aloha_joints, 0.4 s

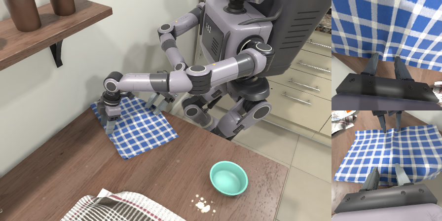R joints 75 -16 -95 77 -158 68 80, 469 217 780, 72 39 -57, 47 -88 0, 46. L joints 92 22 -103 44 -91 70 -139, 665 277 777, 28 9 -96, -30 95 0, 46. Torso joints 220. Camera 588 935 1486, -17 -69 -70, -97 22 2
[1.609, 0.383, -1.794, 0.768, -1.590, 1.225, -2.419, 0.49, 1.308, -0.275, -1.666, 1.348, -2.756, 1.184, 1.388, 0.49, 0.220]

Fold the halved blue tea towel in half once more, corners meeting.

[1.595, 0.376, -1.791, 0.747, -1.585, 1.219, -2.431, 0.43, 1.299, -0.281, -1.671, 1.332, -2.753, 1.177, 1.385, 0.43, 0.220]
